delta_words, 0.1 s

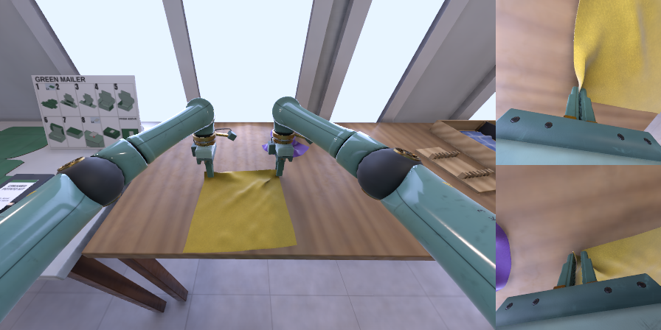R 112 418 432, 0 99 -15, 5 -15 -99, 12. L -132 418 422, 1 99 -14, 5 -14 -99, 2. Base. Head 0 42. Camera 448, 0 67 74, 100 0 0

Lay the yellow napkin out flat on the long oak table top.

R right 2 down 4 away 2 cw 1 close 5 L down 4 away 9 cw 1 close 2 B500500500 E501500
